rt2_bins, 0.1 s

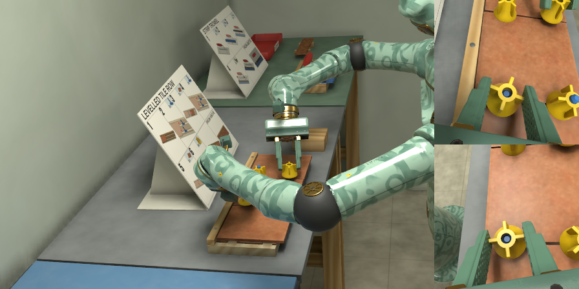R 500 -74 71, -12 63 -77, 98 20 1, 36. L 580 83 70, -10 -74 -67, -99 13 -1, 35. Base. Camera 198 1488 799, 28 -88 -38, -96 -26 -10

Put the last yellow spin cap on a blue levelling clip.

0 128 128 128 128 128 128 142 128 128 128 128 128 128 140 128 128 128
